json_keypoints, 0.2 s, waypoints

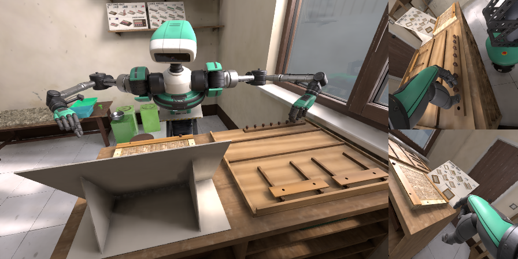R 418 -434 113, 36 32 -88, 66 58 48, 50, tips 15 2 124, 15 91 125, 6 44 74, -9 40 66, -21 40 59. L 314 610 44, 0 0 -100, -44 90 0, 24, tips 15 -27 124, 24 -67 126, 7 -67 125, -10 -40 66, -21 -39 60. Base. Camera 1102 19 476, -87 5 -49, 9 100 -4
{"right": {"points": [375.1, -472.2, 218.2, 395.3, -454.2, 96.1, 441.6, -413.4, 130.1], "thumb": [15.0, 2.0, 124.3], "index": [15.3, 91.3, 125.4], "middle": [6.4, 43.6, 74.4], "ring": [-9.5, 40.4, 66.3], "little": [-21.5, 39.6, 59.4]}, "left": {"points": [314.3, 610.2, 163.6, 304.5, 629.7, 43.6, 324.0, 589.8, 43.7], "thumb": [15.2, -27.3, 124.2], "index": [23.5, -66.7, 125.7], "middle": [6.7, -66.7, 125.0], "ring": [-9.7, -40.5, 65.8], "little": [-21.5, -39.2, 60.0]}, "base": [0.0, 0.0, 0.000]}

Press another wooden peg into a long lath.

{"right": {"points": [375.2, -472.5, 218.2, 395.5, -454.4, 96.2, 441.6, -413.8, 130.0], "thumb": [15.7, 2.7, 124.0], "index": [15.3, 91.4, 125.4], "middle": [6.4, 43.6, 74.5], "ring": [-9.5, 40.4, 66.4], "little": [-21.4, 39.6, 59.5]}, "left": {"points": [313.8, 609.7, 163.7, 305.2, 628.3, 43.7, 323.2, 591.3, 43.7], "thumb": [15.2, -29.3, 124.2], "index": [23.6, -62.7, 124.7], "middle": [6.7, -64.7, 125.0], "ring": [-9.7, -40.6, 65.8], "little": [-21.3, -39.2, 60.0]}, "base": [0.1, -0.7, 0.000]}
